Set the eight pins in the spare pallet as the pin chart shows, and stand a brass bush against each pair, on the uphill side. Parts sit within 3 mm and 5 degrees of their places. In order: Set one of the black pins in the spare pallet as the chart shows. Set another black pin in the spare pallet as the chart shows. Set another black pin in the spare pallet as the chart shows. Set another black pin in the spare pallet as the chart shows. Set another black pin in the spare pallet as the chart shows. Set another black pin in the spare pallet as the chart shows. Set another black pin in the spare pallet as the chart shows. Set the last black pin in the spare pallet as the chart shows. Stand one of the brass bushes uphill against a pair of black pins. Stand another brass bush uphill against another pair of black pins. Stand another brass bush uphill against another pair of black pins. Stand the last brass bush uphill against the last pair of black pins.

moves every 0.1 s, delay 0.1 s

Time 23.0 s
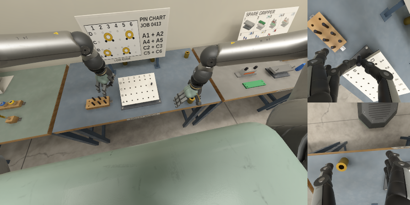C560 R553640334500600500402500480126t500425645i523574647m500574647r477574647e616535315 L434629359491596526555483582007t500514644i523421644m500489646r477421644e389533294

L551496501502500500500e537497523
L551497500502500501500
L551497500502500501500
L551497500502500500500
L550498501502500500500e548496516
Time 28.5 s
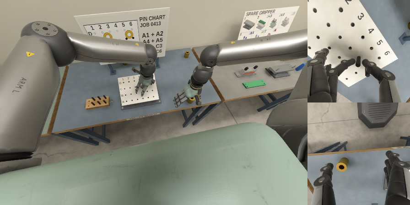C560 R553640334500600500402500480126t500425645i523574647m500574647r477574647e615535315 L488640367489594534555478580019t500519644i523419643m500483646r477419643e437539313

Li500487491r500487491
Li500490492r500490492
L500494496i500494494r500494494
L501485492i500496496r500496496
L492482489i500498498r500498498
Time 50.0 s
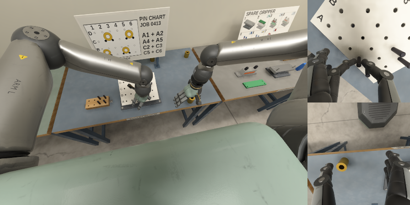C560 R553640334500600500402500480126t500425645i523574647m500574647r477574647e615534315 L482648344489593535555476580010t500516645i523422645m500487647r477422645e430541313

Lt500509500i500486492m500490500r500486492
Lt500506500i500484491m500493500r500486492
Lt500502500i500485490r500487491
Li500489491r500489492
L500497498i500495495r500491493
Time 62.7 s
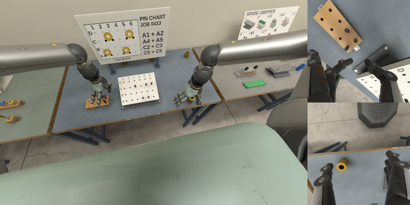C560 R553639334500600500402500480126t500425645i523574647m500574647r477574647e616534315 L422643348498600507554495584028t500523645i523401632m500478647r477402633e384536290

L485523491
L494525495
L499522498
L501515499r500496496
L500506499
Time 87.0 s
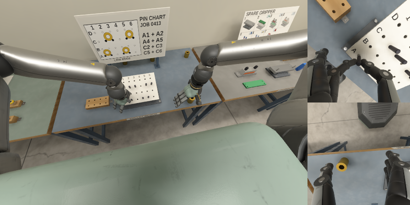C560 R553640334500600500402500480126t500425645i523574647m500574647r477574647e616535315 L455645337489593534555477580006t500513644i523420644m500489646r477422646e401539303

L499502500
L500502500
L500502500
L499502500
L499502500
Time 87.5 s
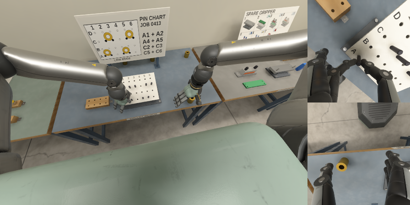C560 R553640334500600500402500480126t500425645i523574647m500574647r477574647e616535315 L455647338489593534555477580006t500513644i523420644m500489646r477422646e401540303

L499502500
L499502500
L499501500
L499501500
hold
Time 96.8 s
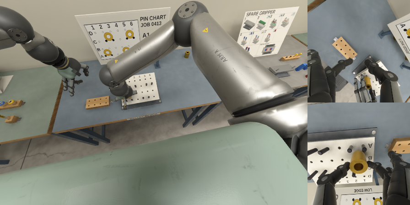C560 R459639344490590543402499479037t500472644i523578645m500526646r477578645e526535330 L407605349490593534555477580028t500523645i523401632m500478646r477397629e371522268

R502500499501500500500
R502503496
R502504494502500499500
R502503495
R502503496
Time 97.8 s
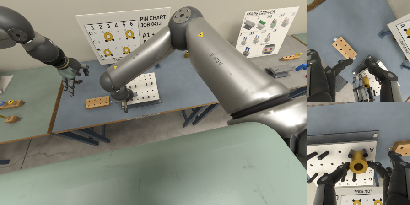C560 R460643342491589545402501479037t500472644i523578645m500526646r477578645e524537330 L407605349490593534555477580028t500523645i523401632m500478646r477397629e371522268

Rt500508498m500487497
Rt500499500m500500501
hold
Rm500501500
Rt500500499
Rt500498500m500502499
Rt500493500i500508496m500507499r500508496
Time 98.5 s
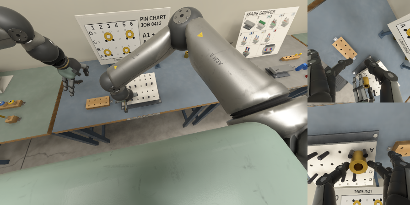C560 R460643342491589545402501479042t500469644i523578645m500529647r477578645e523538330 L407605349490593534555477580028t500523645i523401632m500478646r477397629e371522268

Rt500488501i500514492m500512500r500514493
Rt500487500i500514492m500512500r500514492
Rt500491500i500513492m500509500r500513491
Rt500496500i500509494m500505500r500512491
Ri500508494
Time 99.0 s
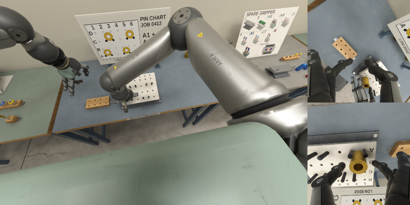C560 R460643342491589545402501479067t500456645i523594636m500542646r477594636e523538330 L407605349490593534555477580028t500523645i523401632m500478646r477397629e371522268

Ri500507495r500506496
R502498499r500503498
R502491496
R503482493
R503472490
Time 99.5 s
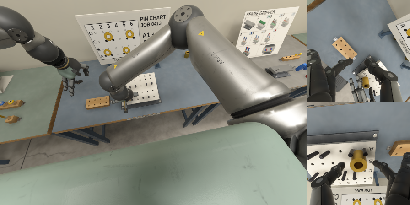C560 R460640341491589545402501479070t500456645i523602629m500543646r477602630e524537329 L407605349490593534555477580028t500523645i523401632m500478646r477397629e371522268

R502466490e501471495
R502465492e498464491
R502468493e500470492
R501473495e501474492
R502482497e499478491
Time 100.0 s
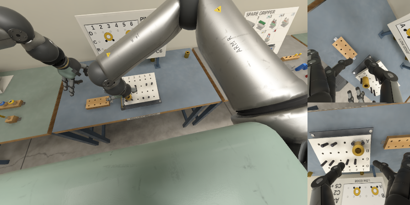C560 R461623337491589545402501479070t500456645i523602629m500543646r477602629e525522327 L407605349490593534555477580028t500523645i523401632m500478646r477397629e371522268

R502490498e499486494
hold
hold
hold
hold
hold
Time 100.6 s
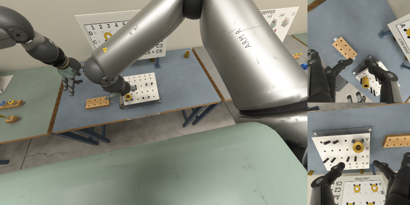C560 R461620337491589545402501479070t500456645i523602629m500543646r477602629e524515324 L407605349490593534555477580028t500523645i523401632m500478646r477397629e371522268

R502499499
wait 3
B502499502
B507494509
B515488518
B523481528
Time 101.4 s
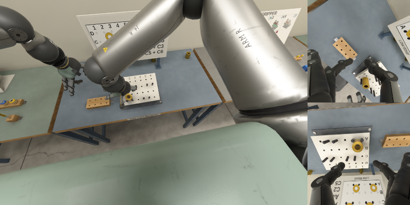C560 R461620337491589545402501479070t500456645i523602629m500543646r477602629e525515324 L407605350490593535555476580028t500523645i523401632m500478646r477397629e371522270

B530476536
B537471544
B543467551
B547464557
B550462560
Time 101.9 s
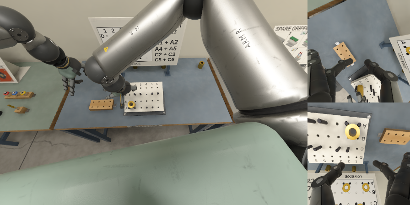C560 R461620337491589545402501479070t500456645i523602629m500543646r477602629e525515322 L407605350490593534555477580028t500523645i523401632m500478646r477397629e370522269

B554460564
B554460564
B554460564
B552461562
B549463559
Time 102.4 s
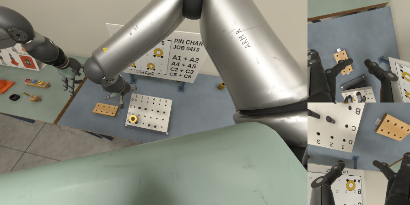C560 R461620337491589545402501479070t500456645i523602629m500543646r477602629e525515320 L406605349490593534555477580028t500523645i523401632m500478646r477397629e370522268

B544466553
B539470547
B532475540
B526480532
B518486522
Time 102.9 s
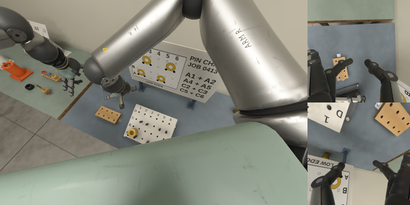C560 R461620336491589545402501479070t500456645i523602629m500543646r477602629e524515321 L406605349490593534555477580028t500523645i523401632m500478646r477397629e370522267

B510492512
hold
hold
hold
hold
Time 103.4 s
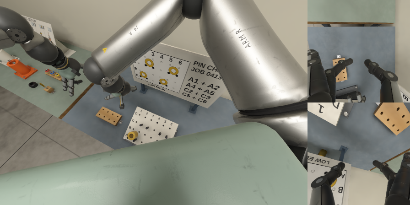C560 R461620337491589545402501479070t500456645i523602629m500543646r477602629e524515324 L406605349490593534555477580028t500523645i523401632m500478646r477397629e370522268

hold
hold
hold
hold
hold
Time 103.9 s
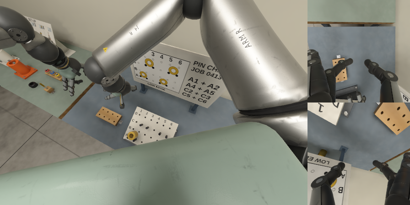C560 R461620337491589545402501479070t500456645i523602629m500543646r477602629e524515324 L407605349490593534555477580028t500523645i523401632m500478646r477397629e371522268

hold
R502488505499500503500
R502476511498501506500
R503464515497502509500
R503457517496502510500
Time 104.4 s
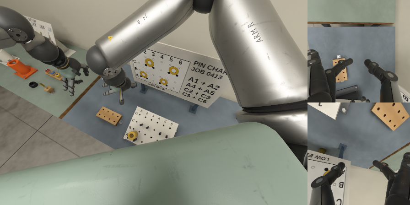C560 R461613340487589544402495480070t500456645i523602629m500543646r477602629e530513326 L407605349490593534555477580028t500523645i523401632m500478646r477397629e371522268

R502452519495502511500e543483503
R501451519495501512500e542485500
R502451519496501512500
R503451520496502512500
R503450520496502512500
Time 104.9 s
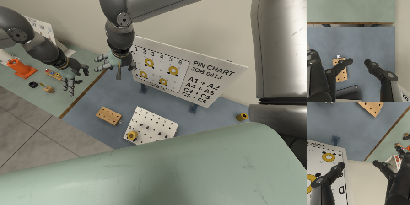C560 R461587351469588537405473485070t500456645i523602629m500543646r477602629e553504327 L406605349490593534555477580028t500523645i523401632m500478646r477397629e370522268

R503450519495502512500e530494496
R502452519495502512500
R502451521496502512500
R504455521496502512500
R507456521495502513500
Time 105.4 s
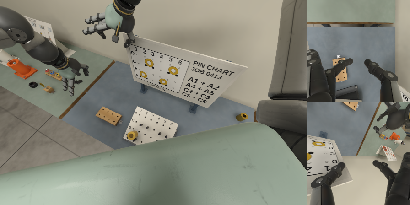C560 R461558364449580530415449492070t500456645i523602629m500543646r477602629e571502325 L406605349490593534555477580028t500523645i523401632m500478646r477397629e370522268

R513458523494502515500e525505498
R520461525494503515500
R529468525494505513500
R536476526494507510500
R543484526494508509500
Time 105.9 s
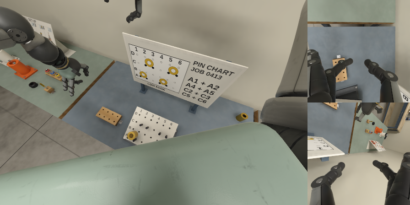C560 R471540376434570526428430504070t500456645i523602629m500543646r477602629e583505323 L406605349490593534555477580028t500523645i523401632m500478646r477397629e370522268

R545492523494507508500
R548498523494507508500e531515492
R549502521494507508500
R550508517494507508500
R548514512494506507500
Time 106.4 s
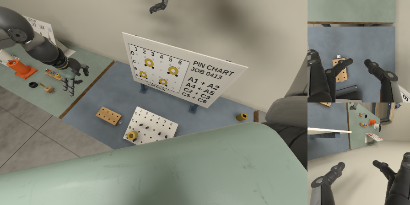C560 R496537389427562528442422522070t500456645i523602629m500543646r477602629e601513319 L406605349490593534555477580028t500523645i523401632m500478646r477397629e370522268

R544520506493506503500
R538525500492507500500
R533531494490508496500e514507491
R530535489489507493500e509503493
R528538486490506492500e509506494
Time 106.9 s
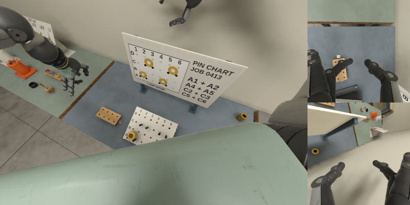C560 R518552391430566528447426541070t500456645i523602629m500543646r477602629e614522313 L406605349490593534555477580028t500523645i523401632m500478646r477397629e370522268

R525541483491506493500e510510494
R525542482491506493500e510511494
R525542482490505493500e510511494
R524541482491505494500e508509494
R523542482491505494500
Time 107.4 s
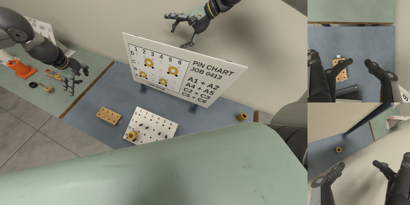C560 R532575382442579522444442559070t500456645i523602629m500543646r477602629e620528308 L406605349490593534555477580028t500523645i523401632m500478646r477397629e370522268

R525542482491505493500
R526542482491506493500
R524541483491506494500
R525542483491505494500
R524542482491505494500
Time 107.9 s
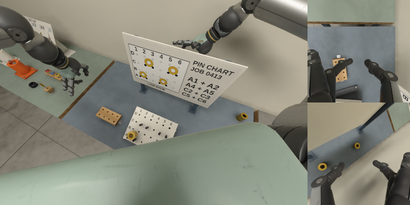C560 R546599373454588513445460574070t500456645i523602629m500543646r477602629e625534305 L406605349490593534555477580028t500523645i523401632m500478646r477397629e370522268

R524542482491505493500e501507500
R525543483491505493500e500506501
R526542483491506494500e499509501
R525541482491506494500e500510501
R525541482491505493500e498509504
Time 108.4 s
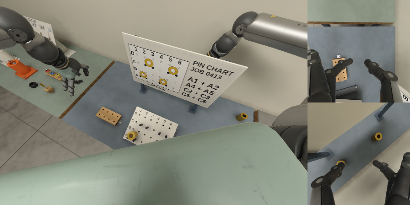C560 R562625363467594500450483585070t500456645i523602629m500543646r477602629e628540303 L406605349490593534555477580028t500523645i523401632m500478646r477397629e370522268

R524539484492505493500
R523540484492505494500
R518536486493504495500
R512529490496503497500
R506524494498502498500
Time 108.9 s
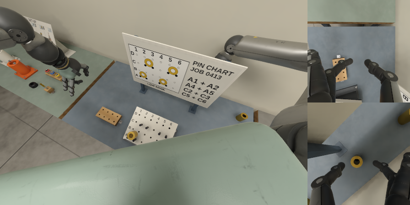C560 R572644356475596490456498590070t500456645i523602629m500543646r477602629e626545304 L406605349490593534555477580028t500523645i523401632m500478646r477397629e370522268

R503520496
R500511499
hold
hold
hold
hold
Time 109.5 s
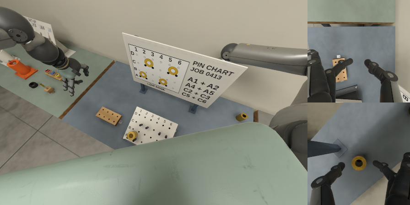C560 R574652355476597489457500590070t500456645i523602629m500543646r477602629e625548306 L406605349490593534555477580028t500523645i523401632m500478646r477397629e370522268

hold
R498499499
hold
hold
hold
R502507499t500504500m500496500
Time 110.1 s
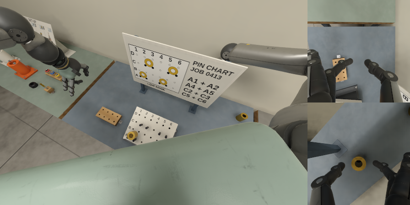C560 R573652355476597489457500590070t500456645i523602629m500543646r477602629e625548306 L406605349490593534555477580028t500523645i523401632m500478646r477397629e370522268

R503515500t500507500m500493500
R502517500t500510500m500490500e494503508
R502514500t500512500m500489500
R501506500t500512500m500488500
Rt500512500m500488500
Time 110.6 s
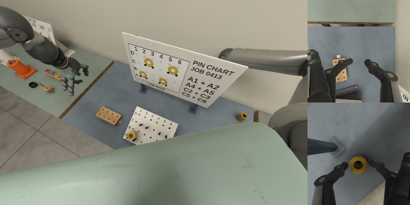C560 R574658355476596489457500590049t500466645i523602629m500532646r477602629e624549308 L406605349490593534555477580028t500523645i523401632m500478646r477397629e370522268

Rt500503499m500496499
Rt500511497i500497502m500483495r500498502
Rt500522492i500494505m500467486r500495504
Rt500529488i500494505m500458479r500493506
Ri500494505r500494505
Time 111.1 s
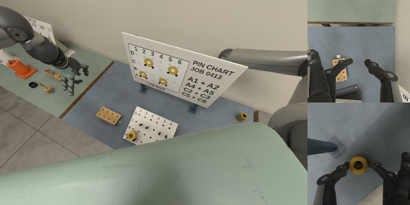C560 R574658355476596489457500590037t500471645i523599632m500526646r477599632e624550308 L406605349490593534555477580028t500523645i523401632m500478646r477397629e370522268

Rt500531487i500494505m500457478r500494505
Rt500530488i500493505r500493505
R500497499i500493504
R502488498
R508479496i500494503r500497502
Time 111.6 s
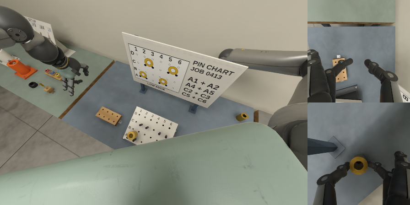C560 R575658355476597489457500590037t500472644i523588640m500526646r477590639e624549308 L406605349490593534555477580028t500523645i523401632m500478646r477397629e370522268

R523481489i500493504r500496502
R538487481
R545491476i500494503r500497502
R546491473500499500500r500496502
R543492470501498499500
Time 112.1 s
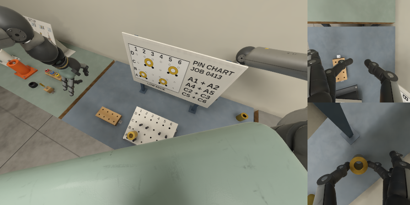C560 R592651347476597489457500590037t500472644i523580644m500526646r477586642e633547295 L406605349490593534555477580028t500523645i523401632m500478646r477397629e369522268

R539491466501496499500i500498501r500498501
R531490463502494498500r500498501
R524488462503492497500
R515489469503493498500
R509492478502495499500
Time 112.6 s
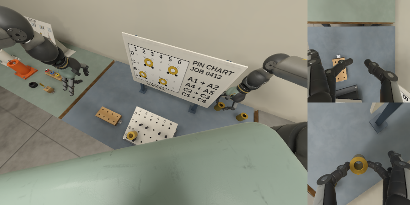C560 R610647328480598491448497585037t500472644i523578645m500526646r477581644e642549271 L406605349489593534555477580028t500523645i523401632m500478646r477397629e369522268

R503496489
R500498496499499499500
hold
hold
B499500499
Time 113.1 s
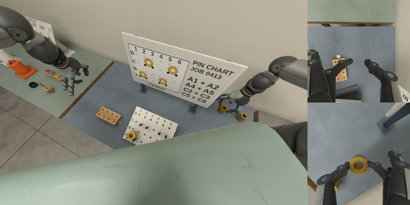C560 R612646325481598491445497583037t500472644i523578645m500526646r477581644e644550265 L406605349489593534555477580028t500523645i523401632m500478646r477397629e370522268

B493504493
B482510481
B469517467
B458522457
B452526450
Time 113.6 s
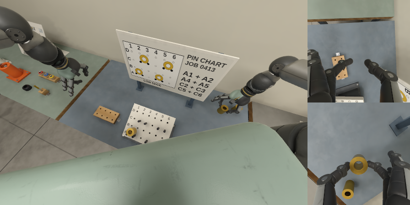C561 R611646323481598491445498583037t500472644i523578645m500526646r477581644e644550262 L406605348489593534555477580028t500523645i523401632m500478646r477397629e369522265

B449528446
B450528447
B455525453
B463521461
B474514472
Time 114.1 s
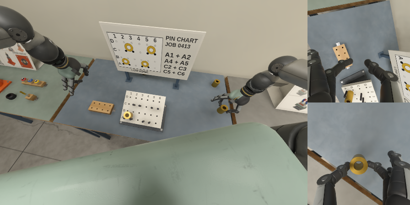C560 R611646326481598491445497583037t500472644i523578645m500526646r477581644e644550267 L406605350489593534555477580028t500523645i523401632m500478646r477397629e370522270

B487507485
hold
hold
hold
hold
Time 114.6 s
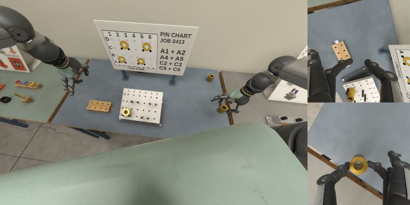C560 R611646325481598491445497583037t500472644i523578645m500526646r477581644e644550265 L406605350489593534555477580028t500523645i523401632m500478646r477397629e370522268

hold
hold
hold
hold
hold
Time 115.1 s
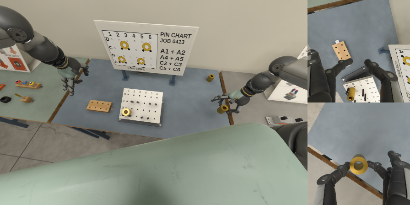C560 R612646325481598491445497583037t500472644i523578645m500526646r477581644e644550265 L406605350489593534555477580028t500523645i523401632m500478646r477397629e369522269

R498497499
R488494500501497499500
R476491502503495498500
R465487504504492498500
R457483505504490497500
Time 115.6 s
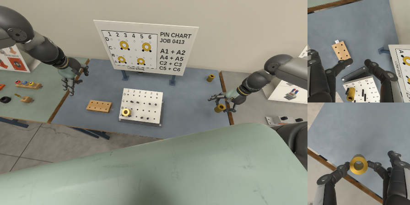C560 R604644326484598493440496580037t500472644i523578645m500526646r477581644e643549267 L406605349489593534555477580028t500523645i523401632m500478646r477397629e369522268

R453483505504489497500
R451484504504489497500
R451486503504489497500
R450486504505489497500
R449485504505489497500e480489544
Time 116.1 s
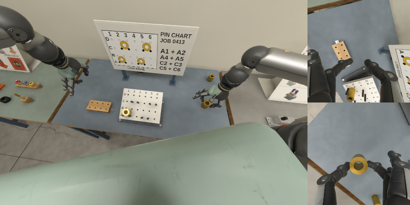C560 R579637329491600498425495566037t500472644i523578645m500526646r477581644e639547282 L406605349489593534555477580028t500523645i523401632m500478646r477397629e370522268

R448485504504489498500
R450486504504489498500
R450488502504489497500e461480549
R449488502504490498500e453470548
R451488502504492498500e451473542
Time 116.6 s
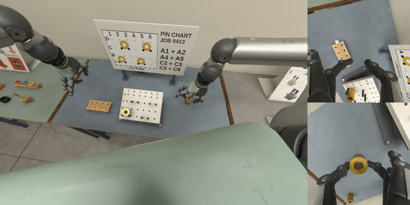C560 R549630331496600505412494547037t500472644i523578645m500526646r477581644e619536312 L406605349489593534555477580028t500523645i523401632m500478646r477397629e370522268

R449489501504492498500e447480539
R447489501503493499500e442478534
R448489501503493499500e441476527
R449489501503493498500e441484523
R449490499503493498500e443489518
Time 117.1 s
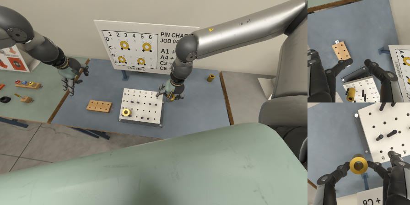C560 R524626333499599510406496535037t500472644i523578645m500526646r477581644e594526327 L406605349490593534555477580028t500523645i523401632m500478646r477397629e370522268

R447490498503493499500e440484512
R450492499503494499500e441481505
R450492499503494499500e443486502
R452493499502494499500e448495500
R452494499502493499500e449498497
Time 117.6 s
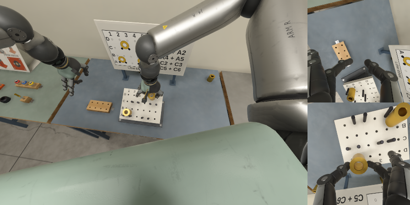C560 R495622333501599515403498523037t500472644i523578645m500526646r477581644e562518333 L406605349490593534555477580028t500523645i523401632m500478646r477397629e370522268

R454494500503493499500
R460496501503494499500
R471505503502496499500
R482516506501498500500
R493520507501499501500
